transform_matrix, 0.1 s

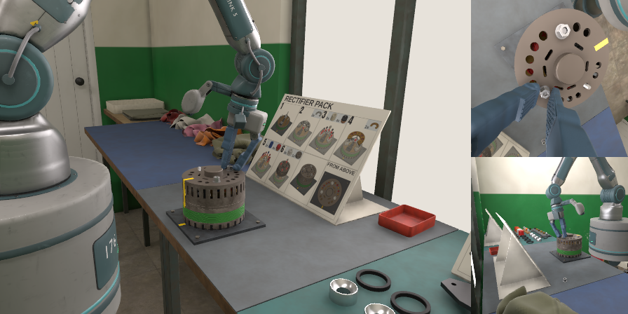R 403 245 133, -23 11 -97, -87 42 26, 17. Camera 328 -631 399, 10 96 -27, 99 -11 0
matrix: -0.430 -0.872 -0.233 0.403 -0.903 0.416 0.111 0.245 0.000 0.258 -0.966 0.133; gripper: 0.017

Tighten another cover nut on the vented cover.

matrix: -0.279 -0.928 -0.248 0.401 -0.960 0.271 0.066 0.245 0.006 0.257 -0.966 0.133
